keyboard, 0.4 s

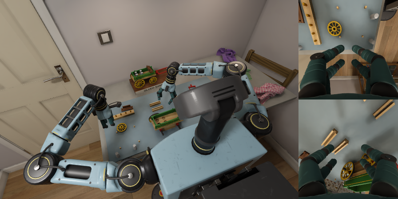R 46 733 665, -23 96 -16, 88 13 -45, 57, tips 19 -38 131, 19 35 131, -19 36 131, -19 -36 131. L -265 644 439, 0 100 0, 31 0 -95, 15, tips 19 15 131, 19 -16 131, -19 -16 131, -19 16 131. Base. Camera 1629, -6 74 67, 100 8 0

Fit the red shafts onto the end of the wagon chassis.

R> d47 f6 w36 i1 e34 l4 z10
